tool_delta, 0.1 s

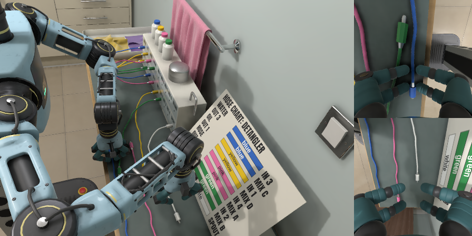R 65 679 385, 0 100 0, 94 0 34, 24, tips 19 -20 109, 19 20 109, -19 20 109, -19 -20 109. L -153 804 595, 1 100 -3, -95 0 -32, 9, tips 19 12 109, 19 -14 109, -19 -14 109, -19 13 109. Base. Camera 1590, 7 69 72, 99 -10 0

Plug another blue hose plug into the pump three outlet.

R500500500500500500500t500500500i500501499m500500500r500499499 L500500500500500500492t500495501i500504501m500499500r500501500
